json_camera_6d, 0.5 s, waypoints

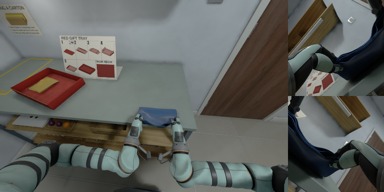R 139 121 528, 8 -28 96, 2 -96 -28, 1, tips 13 30 106, 20 43 106, 2 44 106. L -15 109 546, 17 -27 95, -7 96 28, 0, tips 14 -30 106, 19 -43 106, 4 -44 107. Base. Head 8 36. Camera 1312, -3 -68 -73
{"right": {"position": [0.139, 0.121, 0.528], "rotation": [-0.997, -0.043, 0.070, 0.021, -0.959, -0.282], "gripper": 0.001, "thumb": [0.013, 0.030, 0.106], "index": [0.020, 0.043, 0.106], "middle": [0.002, 0.044, 0.106]}, "left": {"position": [-0.015, 0.109, 0.546], "rotation": [0.983, 0.116, -0.142, -0.072, 0.956, 0.283], "gripper": 0.000, "thumb": [0.014, -0.030, 0.106], "index": [0.019, -0.043, 0.106], "middle": [0.004, -0.044, 0.107]}, "base": [0.000, 0.000, 0.000], "head": [0.138, 0.629]}

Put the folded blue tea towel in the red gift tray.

{"right": {"position": [0.143, 0.069, 0.521], "rotation": [-0.997, -0.040, 0.072, 0.042, -0.999, 0.023], "gripper": 0.000, "thumb": [0.015, 0.055, 0.096], "index": [0.016, 0.028, 0.099], "middle": [0.004, 0.036, 0.101]}, "left": {"position": [-0.012, 0.058, 0.539], "rotation": [0.983, 0.117, -0.142, -0.119, 0.993, -0.012], "gripper": 0.000, "thumb": [0.015, -0.054, 0.097], "index": [0.016, -0.029, 0.099], "middle": [0.004, -0.034, 0.102]}, "base": [0.000, 0.000, 0.000], "head": [0.138, 0.629]}
